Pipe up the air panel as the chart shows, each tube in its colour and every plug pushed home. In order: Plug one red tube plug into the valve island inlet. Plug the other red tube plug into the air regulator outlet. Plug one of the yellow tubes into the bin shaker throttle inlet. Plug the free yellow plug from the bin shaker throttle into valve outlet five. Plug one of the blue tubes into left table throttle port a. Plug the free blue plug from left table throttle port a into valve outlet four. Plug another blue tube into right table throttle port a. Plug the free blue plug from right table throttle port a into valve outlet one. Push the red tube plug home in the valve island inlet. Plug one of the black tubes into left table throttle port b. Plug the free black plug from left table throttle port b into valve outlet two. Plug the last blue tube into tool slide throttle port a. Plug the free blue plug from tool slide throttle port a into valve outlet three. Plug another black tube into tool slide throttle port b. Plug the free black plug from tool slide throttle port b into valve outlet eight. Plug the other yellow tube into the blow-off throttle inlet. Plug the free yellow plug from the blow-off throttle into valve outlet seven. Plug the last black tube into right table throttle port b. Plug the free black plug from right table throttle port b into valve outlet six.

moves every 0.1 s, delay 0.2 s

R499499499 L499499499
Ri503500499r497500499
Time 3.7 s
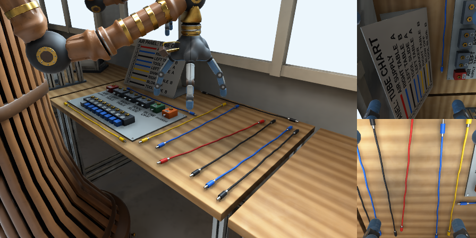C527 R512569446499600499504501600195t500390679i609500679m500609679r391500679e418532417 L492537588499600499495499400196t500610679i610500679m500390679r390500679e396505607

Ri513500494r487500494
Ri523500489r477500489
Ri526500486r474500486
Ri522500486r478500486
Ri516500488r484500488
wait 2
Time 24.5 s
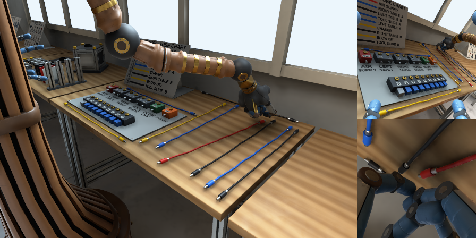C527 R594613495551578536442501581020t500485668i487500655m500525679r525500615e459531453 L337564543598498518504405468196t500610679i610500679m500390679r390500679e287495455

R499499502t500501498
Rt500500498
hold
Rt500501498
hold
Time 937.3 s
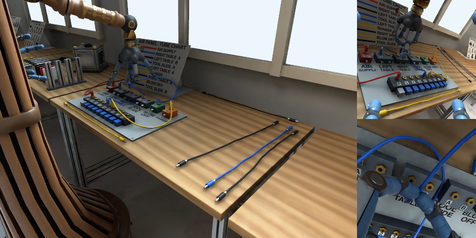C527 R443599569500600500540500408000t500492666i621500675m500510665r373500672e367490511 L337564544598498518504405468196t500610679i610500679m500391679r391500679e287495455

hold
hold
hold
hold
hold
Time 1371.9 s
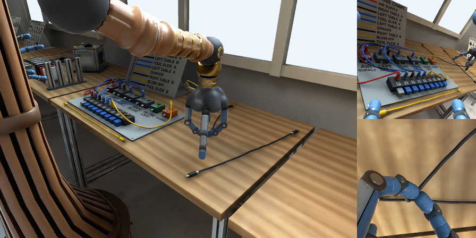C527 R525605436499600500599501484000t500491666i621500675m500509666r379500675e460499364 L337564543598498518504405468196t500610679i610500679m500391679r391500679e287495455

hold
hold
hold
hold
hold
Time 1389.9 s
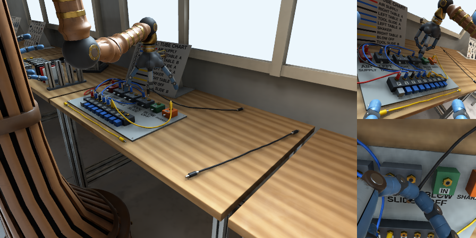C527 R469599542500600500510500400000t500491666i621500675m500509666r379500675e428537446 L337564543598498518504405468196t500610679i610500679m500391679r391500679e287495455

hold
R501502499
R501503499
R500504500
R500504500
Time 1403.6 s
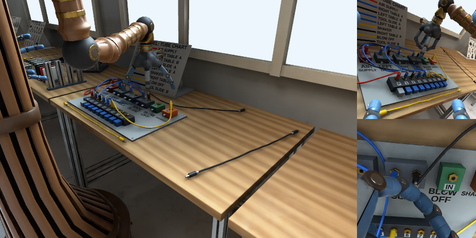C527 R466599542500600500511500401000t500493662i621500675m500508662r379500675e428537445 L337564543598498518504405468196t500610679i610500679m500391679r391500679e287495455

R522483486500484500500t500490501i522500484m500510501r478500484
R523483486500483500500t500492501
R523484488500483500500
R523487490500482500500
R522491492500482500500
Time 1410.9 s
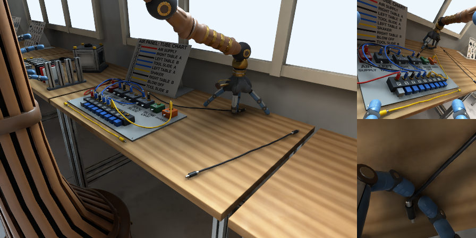C527 R571624525499600499533501594014t500483663i646500657m500517663r354500657e488504486 L337564543598498518504405468196t500610679i610500679m500391679r391500679e287495455

Rt500505500m500494499
Rt500505500m500495500
Rt500505500m500494500
Rt500506499m500493501
Rt500502498m500496497
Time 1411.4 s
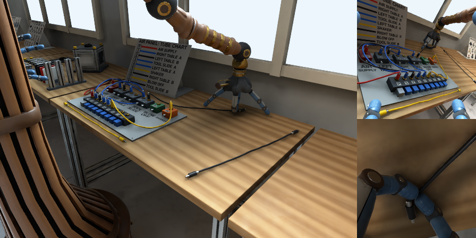C527 R571624525499600499533501594000t500490664i646500657m500510664r354500657e488504486 L337564543598498518504405468196t500610679i610500679m500391679r391500679e287495455

Rt500506495i497500503m500492493r503500503
Rt500507494i494500505m500491492r506500505
Ri492500506r508500506
Ri492500506r508500506
Ri492500506r508500506
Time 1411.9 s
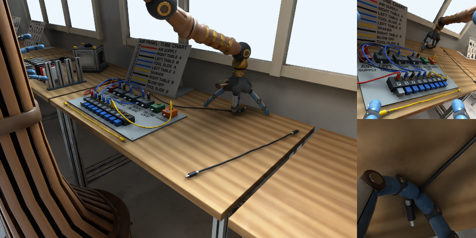C527 R571624525499600499533501594000t500491665i644500659m500510665r356500659e488504486 L337564543598498518504405468196t500610679i610500679m500391679r391500679e287495455

R499498500i493500505r507500505
R499496500i492500505r508500505
R499494499i492500505r508500505
R498491499i493500504r507500504
R498489500i495500503r505500503
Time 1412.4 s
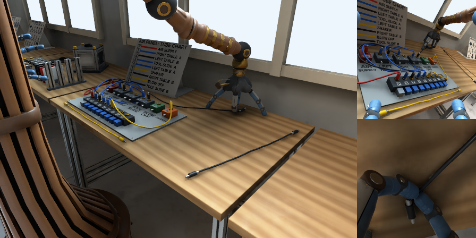C527 R571623525499600499533501594000t500491665i632500668m500510665r368500668e488504486 L337564543598498518504405468196t500610679i610500679m500391679r391500679e287495455

R498488500i495500503r505500503
R498487500i496500503r504500503
R497486499i496500502r504500503e488506504
R496486498
R495484499
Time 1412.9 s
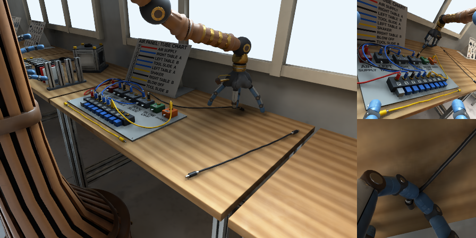C527 R570617525500600499533501594000t500491665i623500673m500510665r377500673e482508487 L337564543598498518504405468196t500610679i610500679m500391679r391500679e287495455

R495482498
R495481497500500500500
R496482497
R496486498
R497492499
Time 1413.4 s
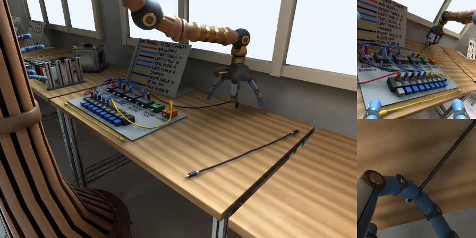C527 R568609524500600499533501594000t500491665i621500674m500510665r379500675e474513487 L337564543598498518504405468196t500610679i610500679m500391679r391500679e287495455

R499496500
hold
hold
hold
hold
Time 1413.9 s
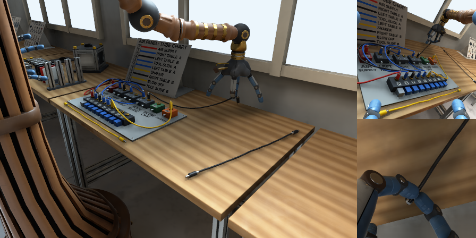C527 R567605524500600499533501594000t500491665i621500674m500510665r379500675e472514487 L337564543598498518504405468196t500610679i610500679m500391679r391500679e287495455

hold
hold
hold
hold
hold
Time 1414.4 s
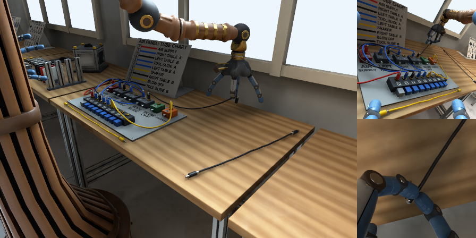C527 R567605524500600499533501594000t500491665i621500674m500510665r379500675e472514487 L337564543598498518504405468196t500610679i610500679m500391679r391500679e287495455

hold
hold
hold
hold
hold
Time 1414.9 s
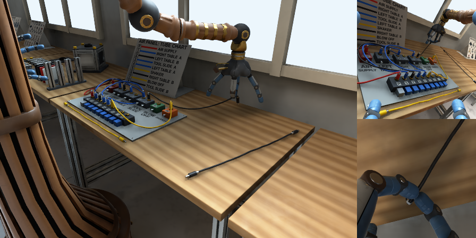C527 R567605524500600499533501594000t500491665i621500674m500510665r379500675e472514487 L337564543598498518504405468196t500610679i610500679m500391679r391500679e287495455

hold
hold
hold
hold
hold
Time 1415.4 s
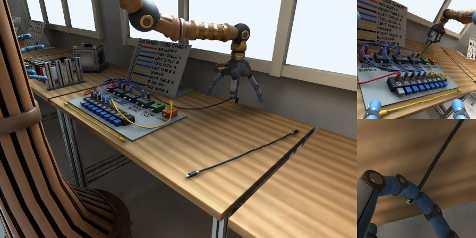C527 R567605524500600499533501594000t500491665i621500674m500510665r379500675e472514487 L337564543598498518504405468196t500610679i610500679m500391679r391500679e287495455

hold
hold
hold
hold
hold
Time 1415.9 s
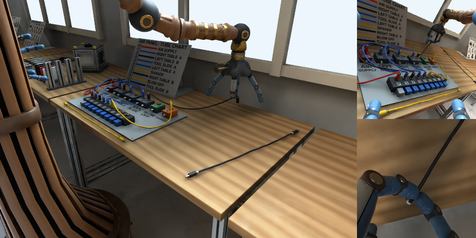C527 R567605524500600499533501594000t500491665i621500674m500510665r379500675e472514487 L337564543598498518504405468196t500610679i610500679m500391679r391500679e287495455

hold
hold
hold
hold
hold
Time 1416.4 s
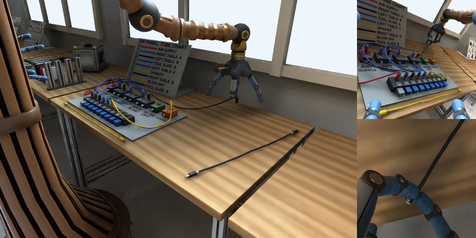C527 R567605524500600499533501594000t500491665i621500674m500510665r379500675e472514487 L337564543598498518504405468196t500610679i610500679m500391679r391500679e287495455

hold
hold
hold
hold
hold
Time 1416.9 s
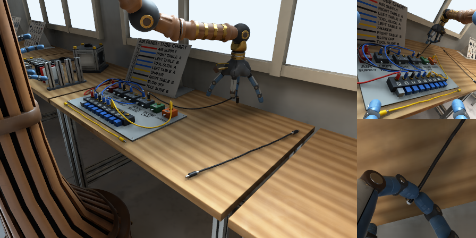C527 R567605524500600499533501594000t500491665i621500674m500510665r379500675e472514487 L337564543598498518504405468196t500610679i610500679m500391679r391500679e287495455

hold
hold
hold
hold
hold
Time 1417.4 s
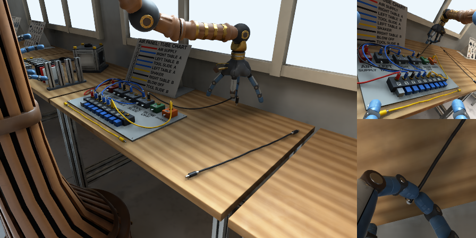C527 R567605524500600499533501594000t500491665i621500674m500510665r379500675e472514487 L337564543598498518504405468196t500610679i610500679m500391679r391500679e287495455

hold
hold
hold
hold
hold
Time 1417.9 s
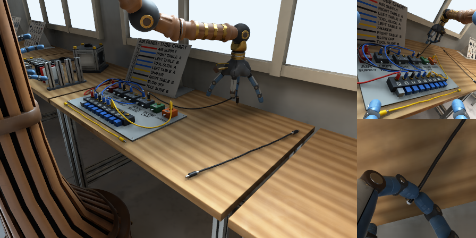C527 R567605524500600499533501594000t500491665i621500674m500510665r379500675e472514487 L337564543598498518504405468196t500610679i610500679m500391679r391500679e287495455

hold
hold
hold
hold
hold
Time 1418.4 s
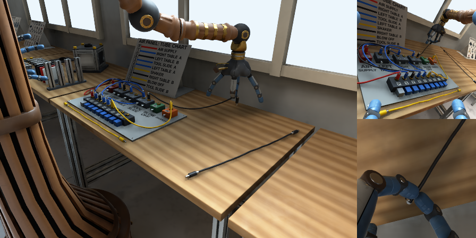C527 R567605524500600499533501594000t500491665i621500674m500510665r379500675e472514487 L337564543598498518504405468196t500610679i610500679m500391679r391500679e287495455

hold
hold
hold
hold
hold
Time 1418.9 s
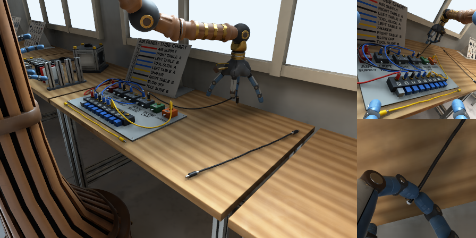C527 R567605524500600499533501594000t500491665i621500674m500510665r379500675e472514487 L337564543598498518504405468196t500610679i610500679m500391679r391500679e287495455

hold
hold
hold
hold
hold
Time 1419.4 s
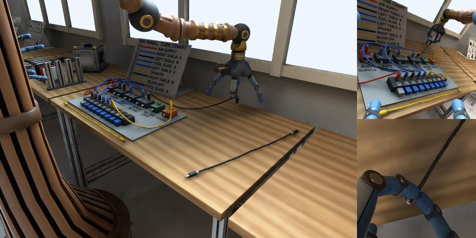C527 R567605524500600499533501594000t500491665i621500674m500510665r379500675e472514487 L337564543598498518504405468196t500610679i610500679m500391679r391500679e287495455

R496496492500504500500
R492494483500508500500
R488492475500512500500
R486491470500515500500
R484492469500516500500
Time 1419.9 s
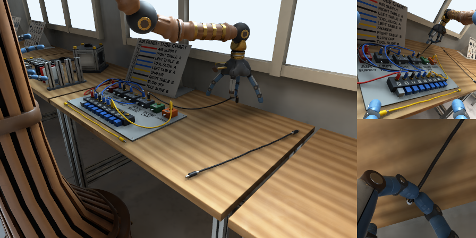C527 R566603521500600499539501592000t500491665i621500674m500510665r379500675e469516486 L337564544598498518504405468196t500610679i610500679m500391679r391500679e287495455

R482493470500516500500
R481494471500516501500
R480495473500516501500e479512486
R479496474500516501500
R479496475500516501500
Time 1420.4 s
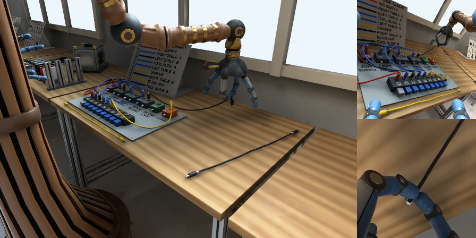C527 R557599505500600500564500577000t500491665i621500674m500510665r379500675e457526477 L337564543598498518504405468196t500610679i610500679m500391679r391500679e287495455

R478496474500516501500
R477497475500516501500
R475498475500516501500
R474498475500516501500
R473498476500516500500m500490494
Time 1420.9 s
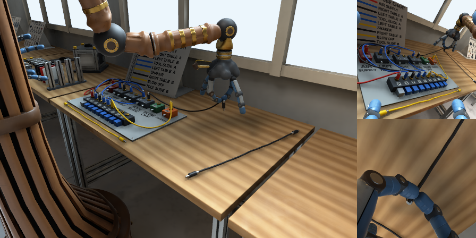C527 R545597492500600500584500554000t500491665i621500674m500510665r379500675e445532465 L337564543598498518504405468196t500610679i610500679m500391679r391500679e287495455

R473498479500516500500
R474498482500516501500
R474498485500516502500
R474498489501516501500
R473499493501516501500
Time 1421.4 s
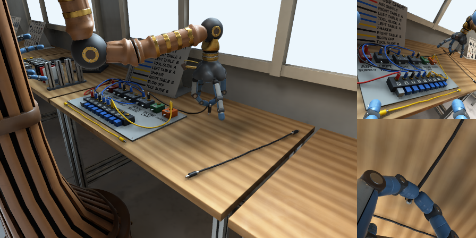C527 R531596480501600500597499525000t500491665i621500674m500509666r379500675e434537445 L337564543598498518504405468196t500610679i610500679m500391679r391500679e287495455

R472499495500516501500
R471499496500516501500
R470499496501516501500
R470499496501516501500e488495468
R470499496500515501500
